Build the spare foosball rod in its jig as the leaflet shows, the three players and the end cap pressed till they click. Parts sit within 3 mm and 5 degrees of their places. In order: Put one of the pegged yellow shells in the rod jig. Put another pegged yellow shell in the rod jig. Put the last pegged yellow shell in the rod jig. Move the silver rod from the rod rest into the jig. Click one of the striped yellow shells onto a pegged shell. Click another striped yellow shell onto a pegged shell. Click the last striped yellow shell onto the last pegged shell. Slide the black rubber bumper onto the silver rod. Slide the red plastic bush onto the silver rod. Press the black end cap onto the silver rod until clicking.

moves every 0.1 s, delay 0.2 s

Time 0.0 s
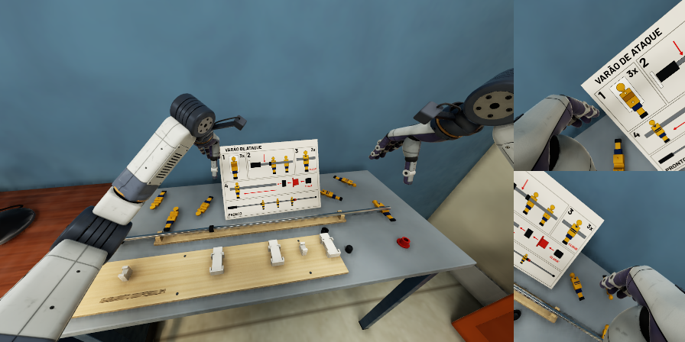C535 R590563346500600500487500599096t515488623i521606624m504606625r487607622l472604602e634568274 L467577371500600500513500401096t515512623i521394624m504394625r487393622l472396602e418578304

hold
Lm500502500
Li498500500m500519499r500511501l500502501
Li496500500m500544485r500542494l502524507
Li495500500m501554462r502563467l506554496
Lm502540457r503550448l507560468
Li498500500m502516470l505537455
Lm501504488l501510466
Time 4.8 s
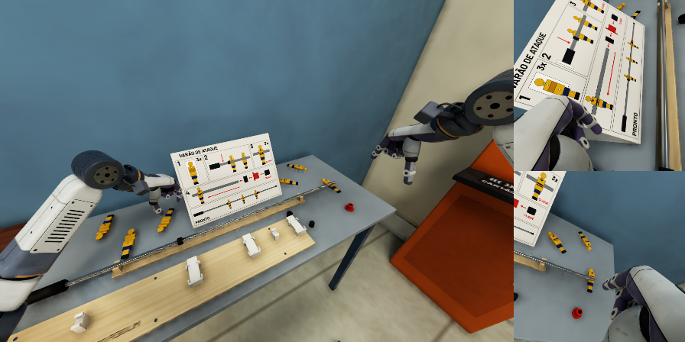C535 R590563346500600500487500599072t515488623i515606624m506544575r490540566l479539560e634568274 L429603347500600500448500414032t515486624i515422625m506456574r490460566l479461559e382596269

L433534488500527500500r500500501l500500501
L435532493500526500500m500500502
L439531496500525500500
L452525498500520501500
L466519498500515501500
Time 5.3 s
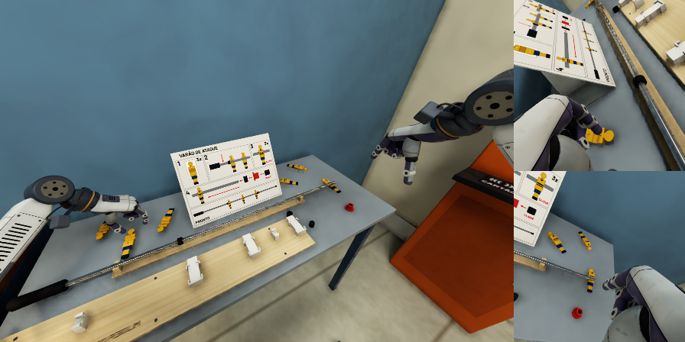C535 R590563346500600500487500599072t515488623i515606624m506544575r490540566l479539560e634568274 L396620341501600500416501445031t515485624i515422625m506457574r490460566l478461560e373595253

L482510498500508501500
hold
L500500500500501501500
hold
hold
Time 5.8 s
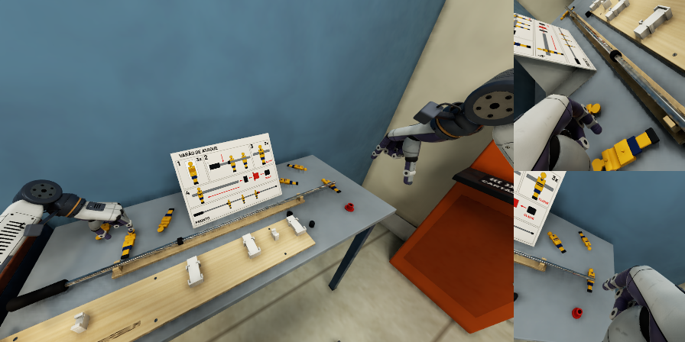C535 R590563346500600500487500599072t515488623i515606624m506544575r490540566l479539560e634568274 L384626340501600500408501461032t515485624i515421625m506457574r490460566l478461560e374594256

L503517502500502500500
L505533503500504500500
L505537503
L502526502
L500515500
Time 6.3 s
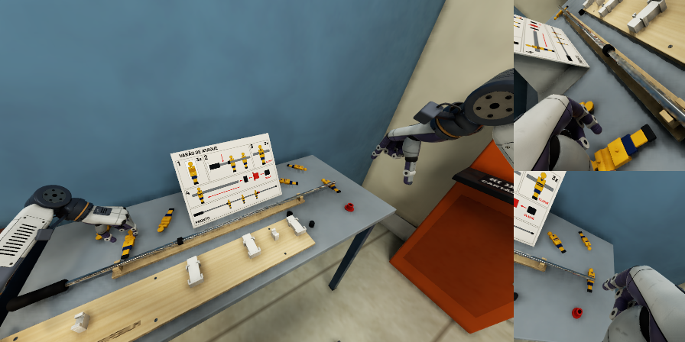C535 R590563346500600500487500599072t515488623i515606624m506544575r490540566l479539560e634568274 L385632340500600500407500464032t515485624i515421625m506457574r490460566l478461560e375596257

L500508499
hold
hold
Lt500494500i500505500
Li500510500
L500500500t500494500i500506500
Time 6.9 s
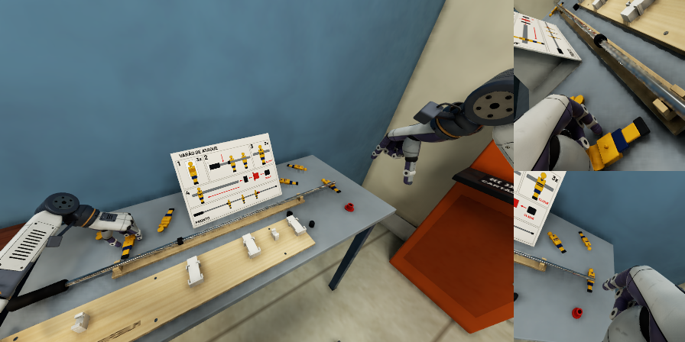C535 R590563346500600500487500599072t515488623i515606624m506544575r490540566l479539560e634568274 L386640341500600500406500465032t515486624i515421625m506457574r490460566l478461560e377598257

L501494501t500496500i500504500
L501486501t500496500i500503500
L501474500t500496500
L501467499t500495499i500504499
L501467499t501481495i502518495m500500497r500499498l501500498
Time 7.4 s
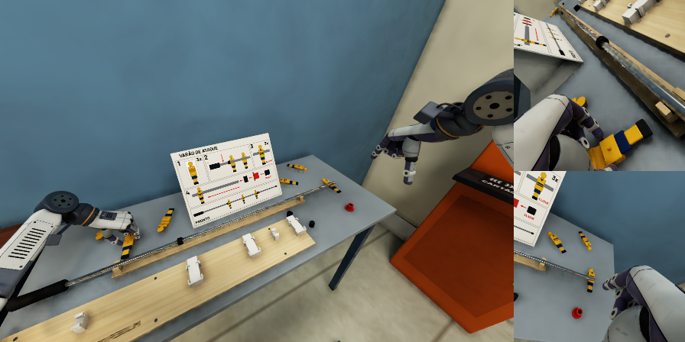C535 R590563346500600500487500599072t515488623i515606624m506544575r490540566l479539560e634568274 L386638341500600500406500465021t515479624i515429625m506457574r490460566l478461560e377598257

L501473500t500495499i500505499m500500499r499500500l501500500
L501485500t501487497i501512497m500500498r500500498l500500498
L500494501t499510503i498490503m500500502r500500501l500500501
hold
Lr500500502
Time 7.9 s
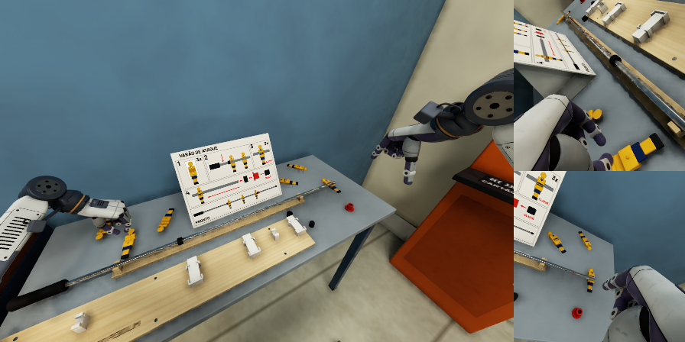C535 R590563346500600500487500599072t515488623i515606624m506544575r490540566l479539560e634568274 L387624341500600500406500465002t516465622i516441623m506457572r490460565l479461559e375594258

hold
L500506500t500510500i500489500
L499518499t500511500i500488500
L498529499499501500500
L497533499
